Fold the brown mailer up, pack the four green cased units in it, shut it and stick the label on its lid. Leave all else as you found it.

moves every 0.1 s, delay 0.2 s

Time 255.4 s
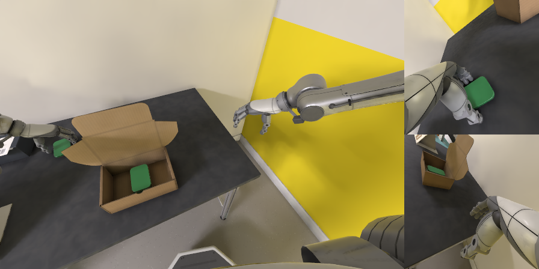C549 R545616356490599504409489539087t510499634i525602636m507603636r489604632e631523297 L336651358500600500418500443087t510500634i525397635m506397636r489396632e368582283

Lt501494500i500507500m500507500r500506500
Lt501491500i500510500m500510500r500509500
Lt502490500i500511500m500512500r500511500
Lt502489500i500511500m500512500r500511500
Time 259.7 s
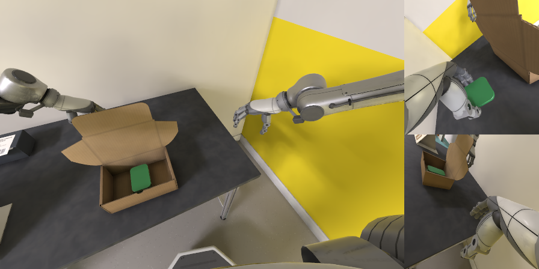C549 R545616356490599504409489539087t510499634i525602636m507603636r489604632e631522297 L389619360500600500409500459061t512488634i525412636m506411635r489410631e356541272

Lt501470495 B479503520
Lt501470495 B463505533
Lt501470494 B451506544
Lt501470494r500504500 B444506551
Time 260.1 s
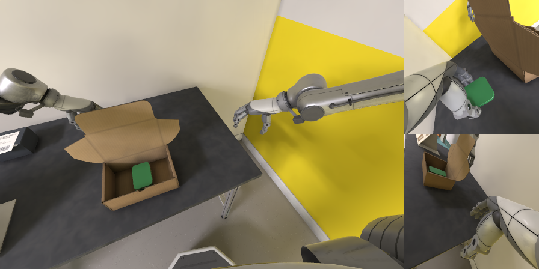C549 R544617355490599504409489539087t510499634i525602636m507603636r489604632e630522294 L389620359500600499409500459060t512488634i525412636m506411635r489410631e355540269

Lt500470495 B442506553
Lt500470495 B443506551
Lt500470495 B451505545
Lt500470494 B463504535
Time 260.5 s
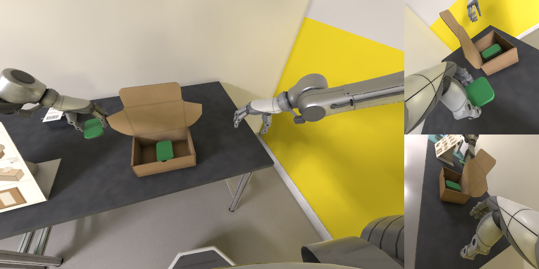C549 R545616356490599505409489539087t510499634i525602636m507603636r489604632e631522297 L389619359500600501409501459060t512488634i525412636m506411635r489410631e356541272

Lt500470494 B477503521
Lt500470494
Lt500470495
Lt500470495
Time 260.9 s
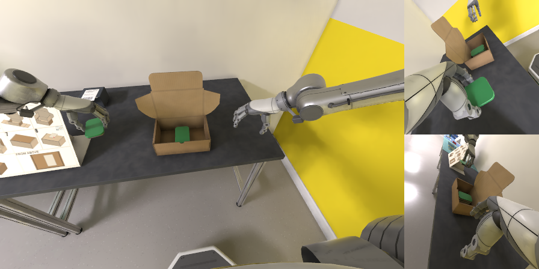C548 R545616357490599505409489539087t510499634i525602636m507603636r489604632e630523299 L389619361501600501409501459060t512488634i525412636m506411635r489410631e356542274

Lt500470495
Lt500470495
Lt500470495
Lt500470494
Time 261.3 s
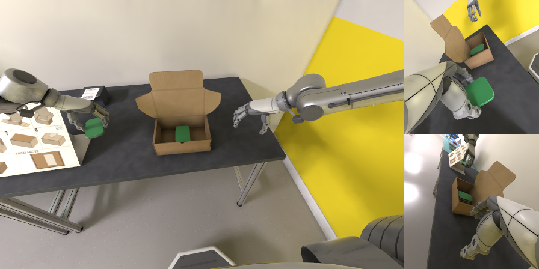C549 R545617356490599504409489539087t510499634i525602636m507603636r489604632e630522296 L389620359500600500409500459060t512488634i525412636m506411635r489410631e355541271

Lt500470494
Lt500470495
Lt500470495
L502498498t500470495
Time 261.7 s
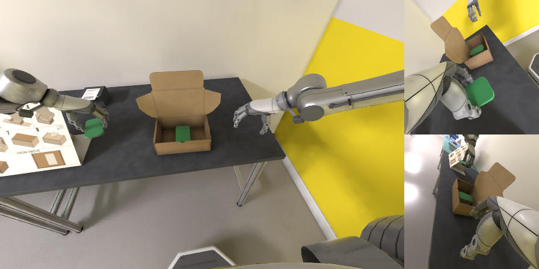C549 R545616356490599504409489539087t510499634i525602636m507603636r489604632e630522297 L389619360500600500409500459060t512488634i525412636m506411635r489410631e355541272

L520499500500502500500t500470495
L543500503500505500500t500470495
L557501506500506500500t500470495
L560501506500506500500t500470495
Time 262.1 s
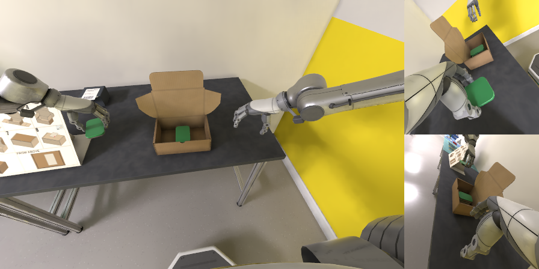C549 R545616356490599505409489539087t510499634i525602636m507603636r489604632e631522297 L395620360501600500408501461061t512488634i525412636m506411635r489410631e357541275

L559501505500506500500t500470495
L558500504501506500500t500470495
L558500504501506500500t500470495
L558501504501506500500t500470495
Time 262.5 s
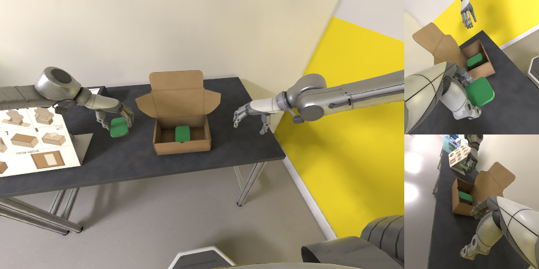C549 R545616356490599504409489539087t510499634i525602636m507603636r489604632e630522297 L416620363500600500405500468061t512488634i525412636m506411635r489410631e362541283

L559501505500506500500t500470495
L558501505500506500500t500470495
L559500505500506499500t500470495
L558501504501506499500t500470495e537502529
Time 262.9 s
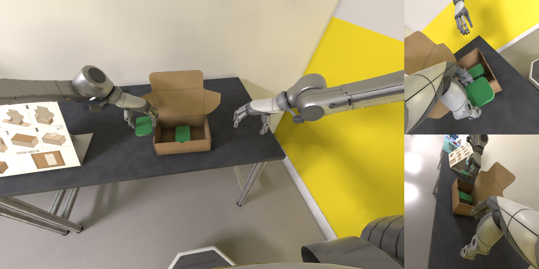C549 R545616356490599504409489539087t510499634i525602636m507603636r489604632e630522297 L444621366499600500402499478061t512488634i525412636m506411635r489410631e376541298

L558500504501507500500t500470495e539504528
L555501504501506500500t500470495e540506526
L538500503501504499500t500470495
L515500500t500470495
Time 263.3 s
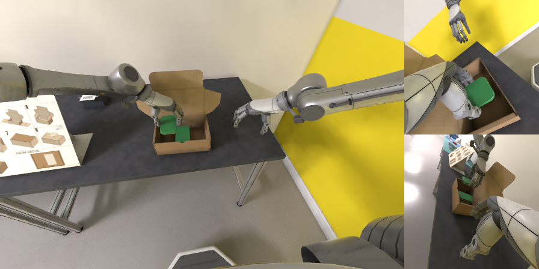C549 R545616356490599504409489539087t510499634i525602636m507603636r489604632e630522297 L466622367499600500401499486061t512488634i525412636m506411635r489410631e388541307

Lt500470495
L497499498t499470495
L499499498500500500500t499470495
L500499499t499470495
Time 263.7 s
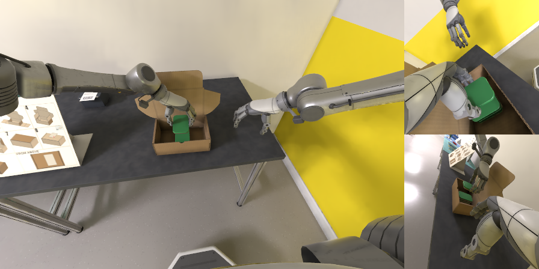C549 R544616356490599504409489539087t510499634i525602636m507603636r489604632e630522296 L475623369500600500401500490061t512488634i525412636m506411635r489410631e394542311

L500504500t499470495
L498518501500499500500t499470495
L497529501t499470495
L496530501t499470495
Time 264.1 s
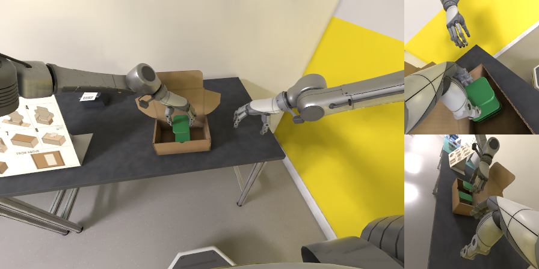C549 R544616356490599504409489539087t510499634i525602636m507603636r489604632e630522297 L476624369500600500401500490061t512488634i525412636m506411635r489410631e395543311

L498524501t499470495
L499518500501499500500t499470495
L500512499t499470495
L499505498t499470495
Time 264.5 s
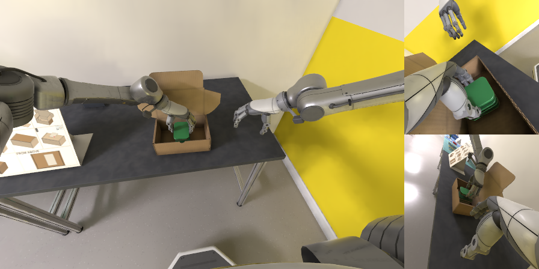C549 R545616356490599504409489539087t510499634i525602636m507603636r489604632e630522297 L475636370500600500401500489061t512488634i525412636m506411635r489410631e396551312

Lt499470495
Lt499470495
Lt499470495
Lt499470495r501504500
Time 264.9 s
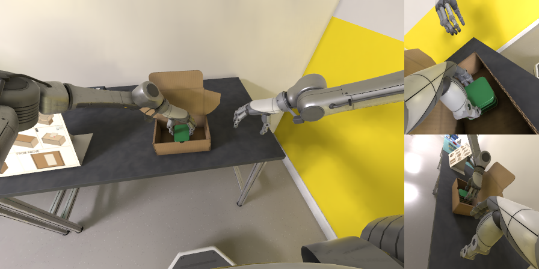C549 R544616356490599504409489539087t510499634i525602636m507603636r489604632e630522297 L475639370500600500401500488061t512488634i525412636m506411635r489410631e396554313

Lt499470495
L499498498t499470495
L498498498t499470495i498518497r500504500
Lt499470495
Lt499470495
Lt499469494
Lt499469495
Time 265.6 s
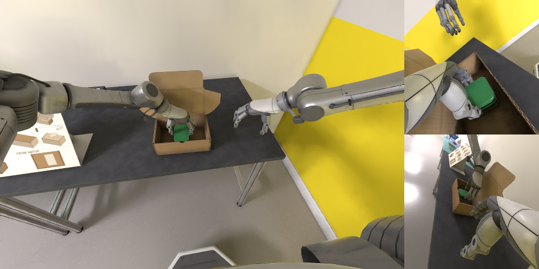C549 R544616356490599504409489539087t510499634i525602636m507603636r489604632e630522297 L475639370500600500401500488061t512488634i525412635m506411635r490410632e396553312

Rt501508502i500507498m500502500 Lt499469495
Rt505533503i501519494m500516499r499507499 Lt499469495
Rt511564495i502538482m499536494r497521495 Lt499469495
Rt516585475i503537479m498547485r494542483 Lt499469494
Rt515574465i503531477m498540480r494537482 Lt499469494
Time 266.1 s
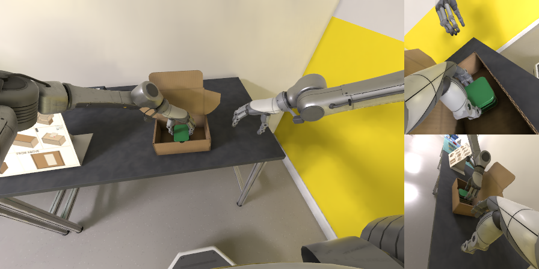C549 R544616356490599504409489539080t513518637i526615632m507612636r488608631e630522297 L475639370500600500401500488061t512488634i525412635m506411635r489410632e396553312

Rm499527481r495528481 Lt499469494
Rt504518485i501509491 Lt499469495
Rt502506494m500506494r499507493 Lt499470495
R498498498r500503496 Lt499474496i499515498m500507499
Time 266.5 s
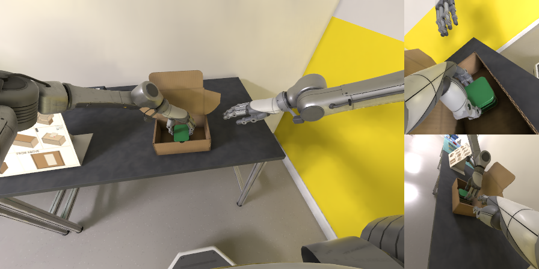C549 R544616356490599504409489539040t529601605i529653607m505662614r481651610e630522297 L475639370500600500401500488060t512488634i525412635m506411635r489410632e396553312

R488487498501504502500m500501499r500502498 Lt499489499i500506500m500503500r500501500
R474473498503508505500 Lt500500499i500499500m500499500r500499500
R467465497504511506500 Lt500501500
R465463497505512507500 Li500499500m500499500r500499500
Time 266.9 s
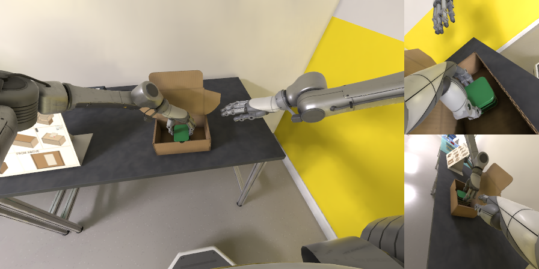C549 R541613356488599506410487543040t530604602i529655605m505666610r481656605e631523296 L475639370500600500401500488062t512489634i525411636m506411636r489410632e396553312

R465463498505511507500 Lt500500501i500499500m500499500r500499500
R466464499505511507500 Lt500501500i500498500m500498500r500497500
R469467499504510507500 L499486497t499505500i500494500m500494500r500494500
R473471498504509506500 L500470495t499508499i500492500m500492500r500491500
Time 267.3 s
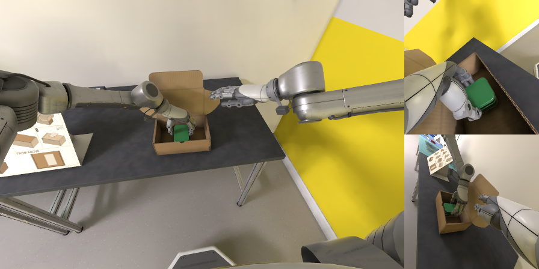C549 R527598356482597514420477556040t530604602i529655604m505666610r481656605e633530296 L475639370500600500401500488066t512491634i525409636m506409636r489408632e396554313

R482481497503505504500 L500459494t499509500i500490500m500490500r499490500
R492492498 L500458494
L500470496r499497500
R500499499500500500500
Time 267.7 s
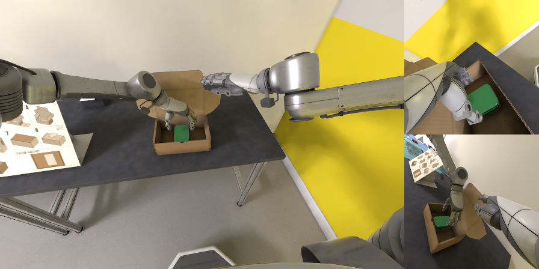C549 R518588356477595520428469563040t530604602i529655604m505666610r481656605e631533301 L475627368500600501401500488084t510500634i525400636m507399636r489398632e394546311

L499498499
Lt500499500
hold
hold
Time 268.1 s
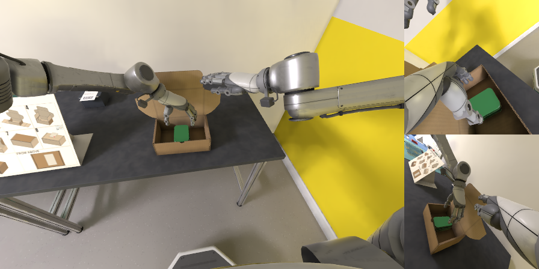C549 R518588356477595520428469563040t530604602i529655604m505666610r481656605e630534301 L475621368500600500401500488088t510501634i525398636m507397636r488396632e393541310

R499499498
R497500498
hold
hold
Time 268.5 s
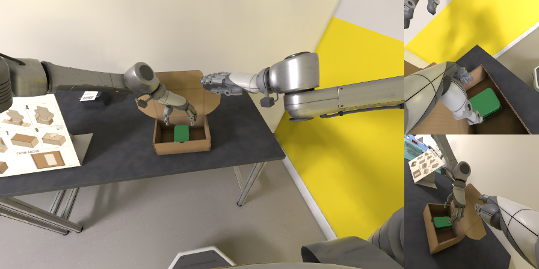C549 R517588356477595520428469563040t530604602i529655604m505666610r481656605e630534301 L475621368500600500401500488087t510500634i525398636m507397636r488396632e393541311

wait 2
L499498499
L494494498501498499500
L487487496503495498500e489487492
L479479494504492496500e479476483
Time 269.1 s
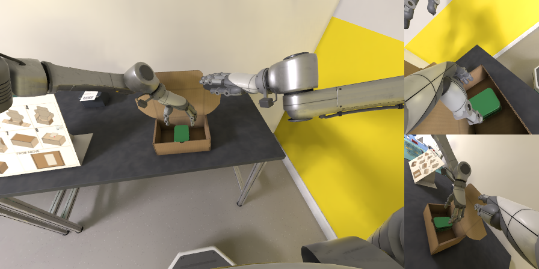C549 R517588356477595520428469563040t530604602i529655604m505666610r481656605e630534301 L475621368500600500401500488087t510500634i525398636m507397636r488396632e392540310

L472472490505488494500e472470475
L465467486506484493500e465467465
L461464481506481493500e462466457
L458464476506478492500e462467450
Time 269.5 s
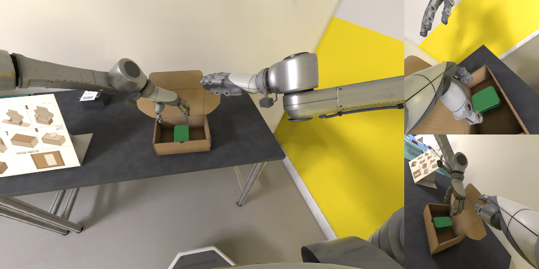C549 R517588356476595520428469563040t530604602i529655604m505666610r481656605e630534301 L466612365506600507404507474087t510500634i525398636m507397636r488396632e381527299

L458465472505476491500e464470444
L460469468503475491500e467477442
L466474467502476492500e472485444
L472479468501479492500e478490450
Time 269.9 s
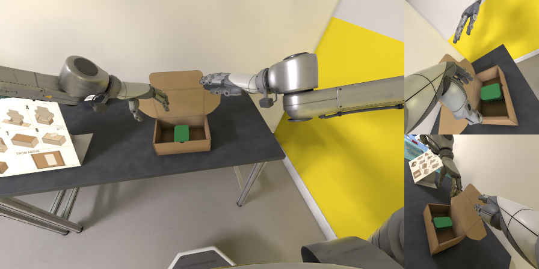C549 R517588356477595520428469562040t530604602i529655604m505666610r481656605e630534302 L451598358513598518416520449087t510500634i525398636m507397636r488396632e369516281

L478486471500483494500e483496459
L486490479500488496500
L492495486499493498500
L497498494499497499500
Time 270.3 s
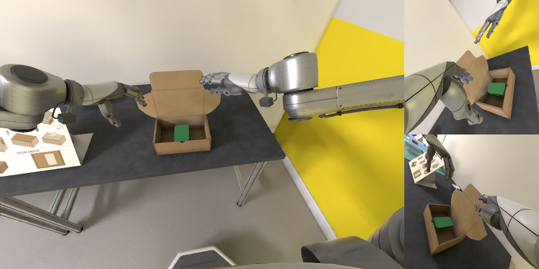C549 R517588356477595520428469562040t530604602i529655604m505666610r481656605e630534302 L439589345518595525439531427087t510500634i525398636m507397636r488396632e358512259

hold
hold
hold
hold
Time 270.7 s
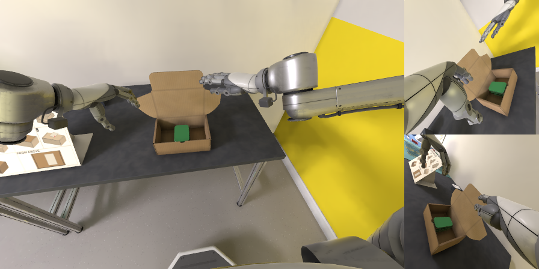C549 R517588356477595520428469563040t530604602i529655604m505666610r481656605e630534302 L436588342518595525445531422087t510500634i525398636m507397636r488396632e356511254

L502499498
hold
hold
L500499499
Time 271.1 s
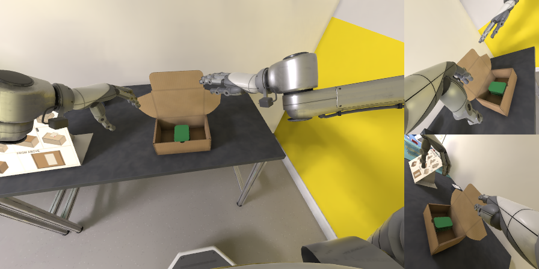C549 R517588356477595520428469563040t530604602i529655604m505666610r481656605e630534302 L437588342518595525445531422087t510500634i525398636m507397636r488396632e357511255

hold
Li500499500
Lt501490502i500492498m500497500
Lt506460502i501477492m500482499r500492499
Lt512429492i502463483m499459491r498481496
Lt517411469i503458472m498449481r495460484
Lt514432465i503472479m498458477r494463482
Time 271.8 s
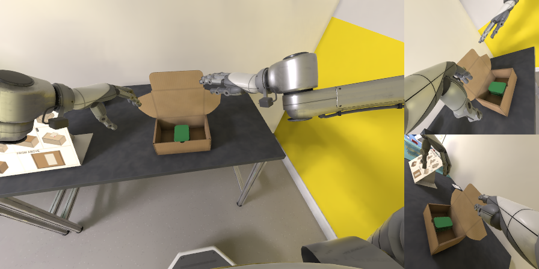C549 R517588356477595520428469563040t530604602i529655604m505666610r481656605e630534302 L437588342518595525445531422082t512488636i525388633m507392636r488395632e357511255

Lt509463473i502486487m499482487r495471480
Li501495495m500491491r497486488
Lt501495495r499492492
R499499500 L501499501
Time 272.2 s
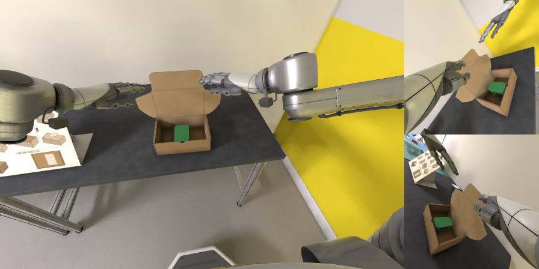C549 R517588356477595520428469563040t530604602i529655604m505666610r481656605e630534302 L437588342518595525445531422040t530398604i529347607m505338614r482349611e357511255

R489498511501501500500 L508498516501499500500
R478497524501502501500 L516497534501498499500
R471497532501503502500e471505533 L521497545502497499500
R471497534502503502500 L522497547502497499500
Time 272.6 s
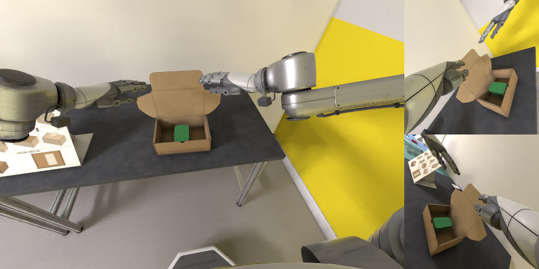C548 R514588360477595521429468563040t530604602i529655604m505666610r481656605e626535308 L439587347518595526446531422039t531395601i529345605m505334610r481344605e359511263

R471495531502503502500 L522496544503498499500
R473496527502503502500 L521495540503498499500
R477499521503503502500 L518499532503498499500
R484504515 L513504523503498499500
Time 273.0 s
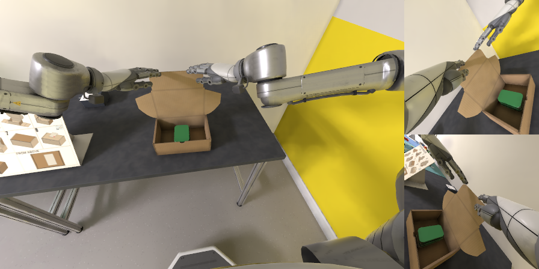C549 R503587371476594523432467565040t530604602i529655604m505666610r481656605e617536316 L447587363518594527449533421039t531395601i529345605m505334610r481344605e366511274

R491510506502501501500 L508510511503498499500
R496514497502501502500 L504513500503499499500
R500513487502501502500 L502513488503500498500
R502511480503500502500 L502511480503500498500i500499499
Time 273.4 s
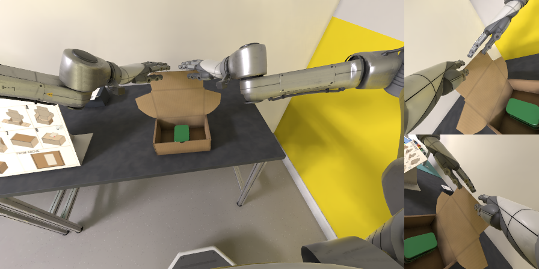C549 R496589379475593526434464566040t530604602i529655604m505666610r481656605e610541323 L453589374519593530451536420039t531395601i529345605m505334610r481344605e371516284

R502510474503500503500e508519495 L504510474503500498500i500502502e487519493
R502511472503500503500 L505511471504500498500e487518492
R501515473503500503500 L505516473504500497500i500504505e488524494
R501520476503500504500m500498502 L504521476504501497500i500504505m500501501
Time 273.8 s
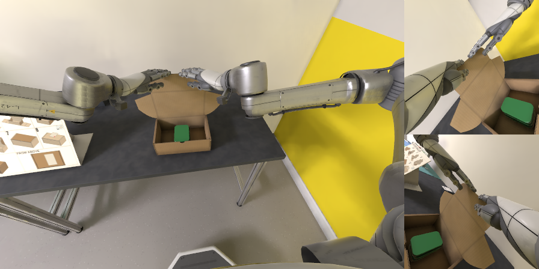C549 R496594371471591530437458565041t530604602i529655604m505667609r481656605e614552321 L454594367522591536453542422041t531395601i529342601m505334609r481344605e364526281

R500526481503500504500 L503527481503501498500i499505506
R500532486502500502500m500496505 L503532486502500498500i499505506m500503504
R501535491i499500500r500497504 L502535490i498506506m500504505
R501533493m500496505r500497504 L501534493497500501500i498506506m500504504r499502502e502519506
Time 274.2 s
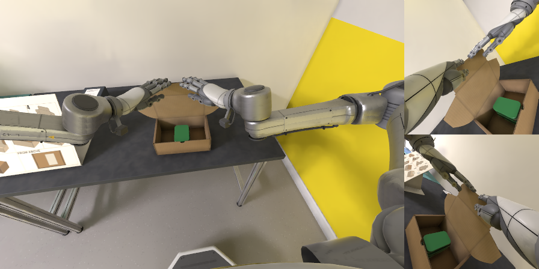C548 R496600363466587536439450562042t530604602i529655604m505669606r481659602e617563319 L456600359525587543454550427042t531395601i530342601m505332607r481342603e360537280

R502530494495499497500m500496505 L500530493494500503500m500503503r499501501e505505509
R503528496493499495500r500499500 L499528495492500505500m500503503
R503525504492500492500r500500499 L497525504490500506500i499500500
R501523513491500491500r500499500e486484515 L495523512489500506500i500498498m500502503r500501501
